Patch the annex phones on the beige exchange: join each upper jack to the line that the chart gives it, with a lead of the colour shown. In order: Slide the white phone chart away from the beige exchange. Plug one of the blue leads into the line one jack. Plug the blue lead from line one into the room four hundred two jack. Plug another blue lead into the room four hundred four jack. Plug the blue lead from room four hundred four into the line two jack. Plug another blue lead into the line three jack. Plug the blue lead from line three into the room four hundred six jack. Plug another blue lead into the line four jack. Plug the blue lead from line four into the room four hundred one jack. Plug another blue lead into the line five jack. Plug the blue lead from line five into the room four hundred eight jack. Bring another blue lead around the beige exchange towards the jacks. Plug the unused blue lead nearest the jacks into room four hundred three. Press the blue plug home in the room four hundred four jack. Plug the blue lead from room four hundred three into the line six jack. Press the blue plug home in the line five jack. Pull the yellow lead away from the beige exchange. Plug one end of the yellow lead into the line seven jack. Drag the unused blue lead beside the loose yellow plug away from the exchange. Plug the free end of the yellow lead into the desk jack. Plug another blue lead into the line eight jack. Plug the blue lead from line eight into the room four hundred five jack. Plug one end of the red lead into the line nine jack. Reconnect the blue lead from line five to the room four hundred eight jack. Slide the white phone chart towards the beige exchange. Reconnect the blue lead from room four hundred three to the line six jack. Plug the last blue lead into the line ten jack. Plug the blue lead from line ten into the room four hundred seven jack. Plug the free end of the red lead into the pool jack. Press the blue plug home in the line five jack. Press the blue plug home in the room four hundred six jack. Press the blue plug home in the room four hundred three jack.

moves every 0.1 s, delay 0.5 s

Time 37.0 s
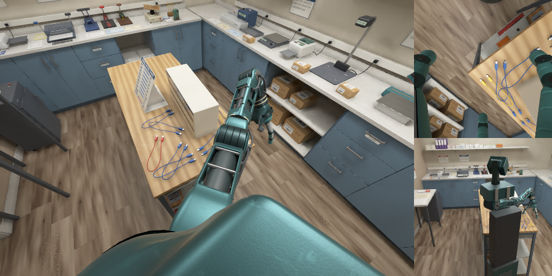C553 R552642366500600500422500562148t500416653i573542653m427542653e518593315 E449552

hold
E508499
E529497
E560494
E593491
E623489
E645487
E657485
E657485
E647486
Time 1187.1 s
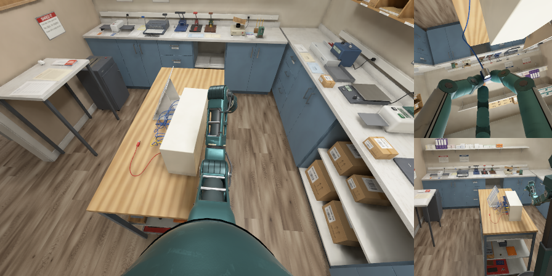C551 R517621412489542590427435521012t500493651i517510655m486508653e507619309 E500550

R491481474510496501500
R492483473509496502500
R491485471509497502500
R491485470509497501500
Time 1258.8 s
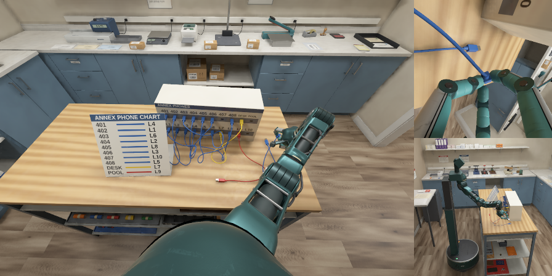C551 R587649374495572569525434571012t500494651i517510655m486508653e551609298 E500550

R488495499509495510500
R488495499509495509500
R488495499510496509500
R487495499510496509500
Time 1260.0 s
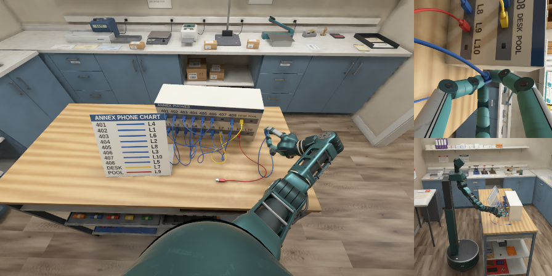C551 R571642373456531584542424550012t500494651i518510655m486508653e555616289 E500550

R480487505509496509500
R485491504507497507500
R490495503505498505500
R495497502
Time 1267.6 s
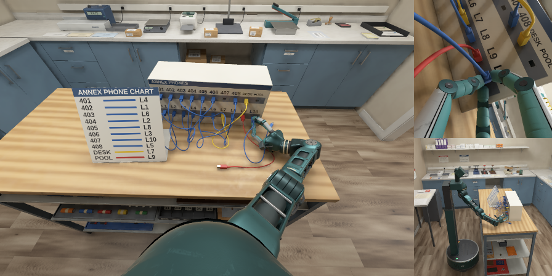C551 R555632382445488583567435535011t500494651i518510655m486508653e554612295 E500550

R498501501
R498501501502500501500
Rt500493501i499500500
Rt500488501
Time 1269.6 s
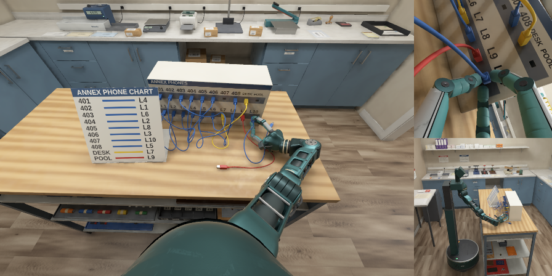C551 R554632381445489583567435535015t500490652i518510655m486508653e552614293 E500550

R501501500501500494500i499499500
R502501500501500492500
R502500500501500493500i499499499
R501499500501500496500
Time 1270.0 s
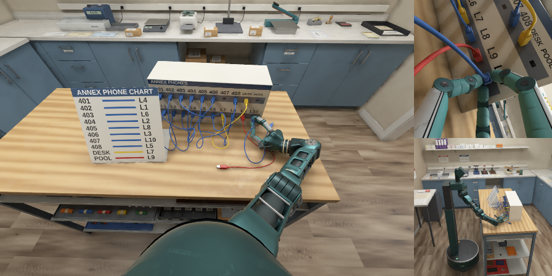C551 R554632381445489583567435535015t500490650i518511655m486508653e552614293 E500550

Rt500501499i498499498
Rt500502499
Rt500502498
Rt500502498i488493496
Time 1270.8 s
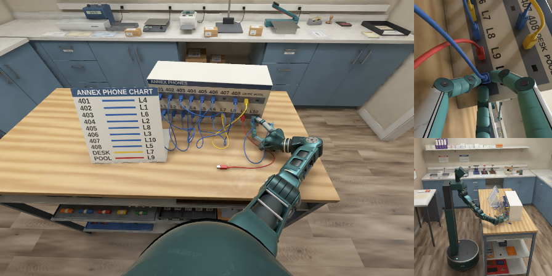C551 R555632381444494583559427534015t500489652i517510654m486508653e552616292 E500550

hold
Rt500506499
hold
hold
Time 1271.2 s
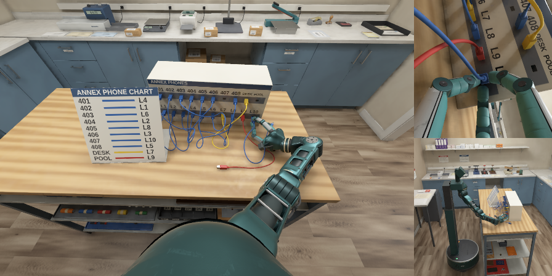C551 R555632381444493583559427534013t500488651i515508654m486508653e552616292 E500550

R500500500
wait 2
R500500501
R500500503
R500500504
R500500504
R500501504
hold
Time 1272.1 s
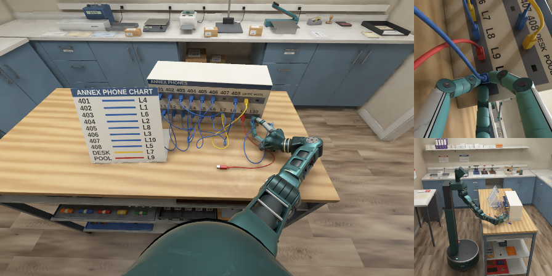C551 R555632381444494583559427534013t500489653i515509654m486508653e552616292 E500550

hold
R500500504
R499500504
R498499504
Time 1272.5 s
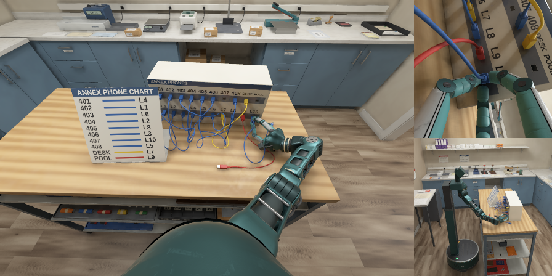C551 R555632381444494583559427534013t500489653i515509654m486508653e552615293 E500550

R498499503
hold
hold
R499500501
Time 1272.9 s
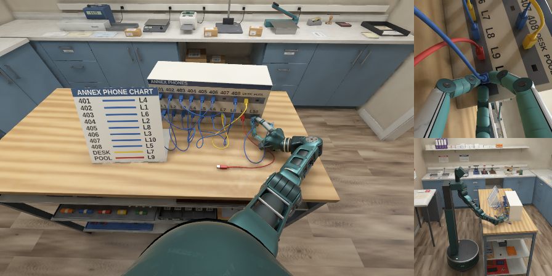C551 R555632382444493583559427534013t500489653i515509654m486508653e552614293 E500550

R499500500
hold
R500500500
hold
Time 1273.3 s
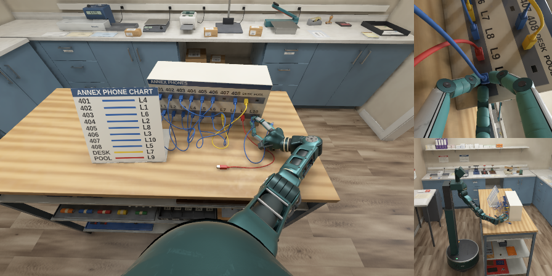C551 R555631382444494583559427534013t500489653i515508654m486508653e552615293 E500550

hold
Rt500493500i505503500
Rt500488499i510506500
Rt500488498
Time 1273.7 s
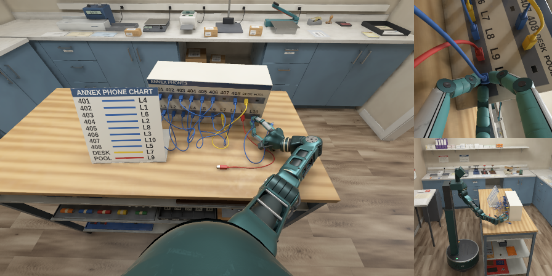C551 R555631381444494583559427534013t500489653i515508654m486508653e551616292 E500550

Rt500495500i507504500
Rt500504501i501500500
Rt500508501i498499499
hold
Rt500504499
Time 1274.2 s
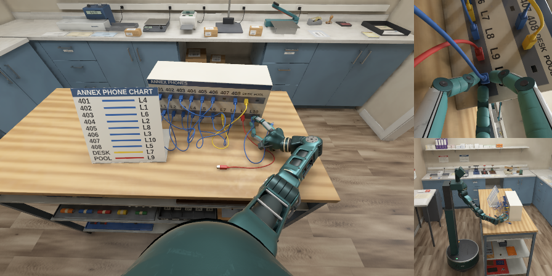C551 R555631381444494583559427534020t500483653i518511654m486508653e551616292 E500550

hold
hold
R499499496
R498499493
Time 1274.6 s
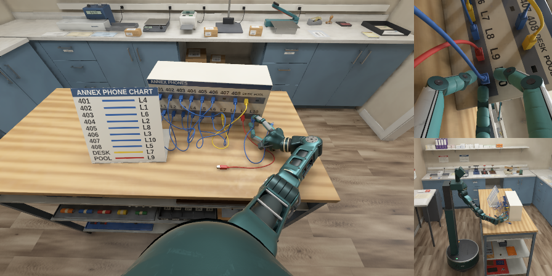C551 R555631381444494583559427534024t500482653i523513654m486508653e551616292 E500550

R498499491
R499499492
R500500495
R500500498
hold
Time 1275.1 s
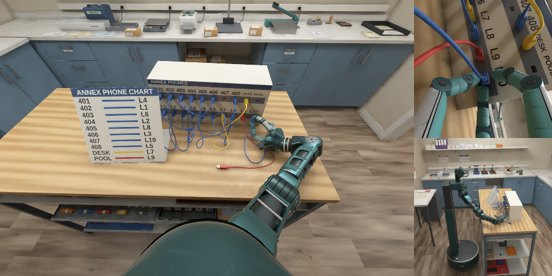C551 R555631381444494583559427534021t500486652i522513653m486508653e551616292 E500550

hold
R500500500500500499500t500506500i492495500
Ri488493498
Ri487492497
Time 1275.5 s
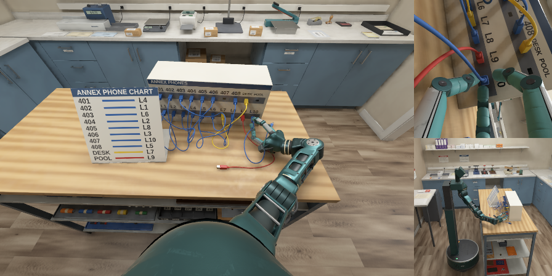C551 R554631378444494583559427534021t500486652i522513653m486508653e550620289 E500550

Rt500503500i486492495
Rt500503500i486492494
Rt500505499i485492493
Rt500506498
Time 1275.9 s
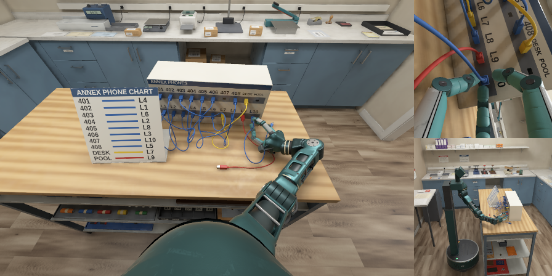C551 R554631378444494583559427534019t500487652i521512653m486508653e550620289 E500550

Rt500508496
Rt500509494
Rt500510492
hold
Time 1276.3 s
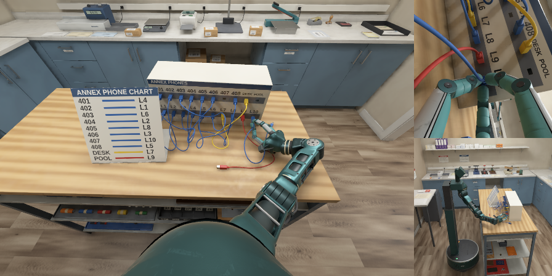C551 R554631378444494583558426534009t500490654i510506652m486508653e550620289 E500550

hold
hold
hold
R501500503
R501500505
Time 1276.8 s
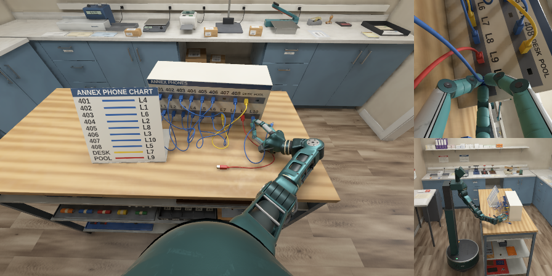C551 R554631378444494583558426534008t500490653i510506652m486508653e550620289 E500550

R501500507
R501500508
R501500510
R501500511
R501501512t500502502
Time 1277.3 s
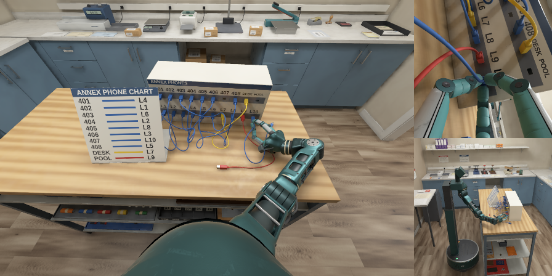C551 R554631378444494583558426534008t500490652i510505652m486508653e550620289 E500550

R501501512t500504502
Rt500507502
Rt500509499
Rt500511496
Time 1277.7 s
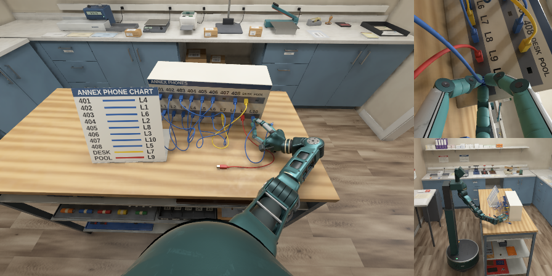C551 R555631379444494582558426534008t500490651i510505652m486508653e551618292 E500550

Rt500512492
hold
hold
R499500508t500502498
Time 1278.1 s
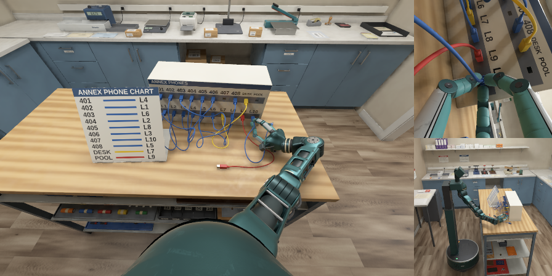C551 R555631380443494582558426535008t500489655i509505652m486508653e552616293 E500550

Rt500504496
R498501508t500506495
R498501508t500509494
R498502508t500512494
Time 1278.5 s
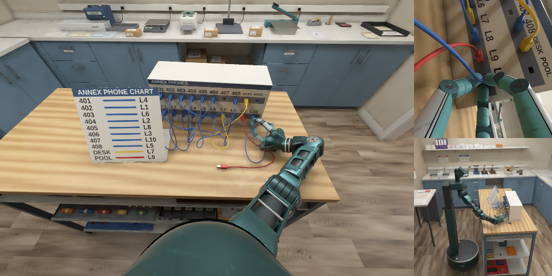C551 R555631381443494582558426535008t500490654i509505652m486508653e552616293 E500550

Rt500515494
hold
hold
Rt500503499
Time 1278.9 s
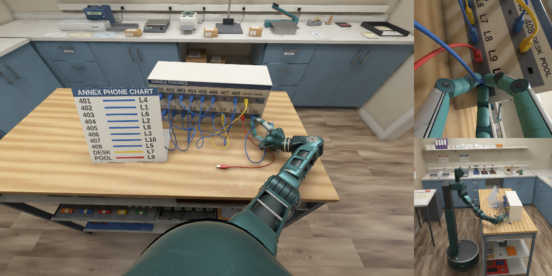C551 R555630381444494582558426534008t500488653i508505651m486508653e551616293 E500550

R498502508t500504499m501499499
Rt500506498
Rt500509496m502499498
Rt500512494
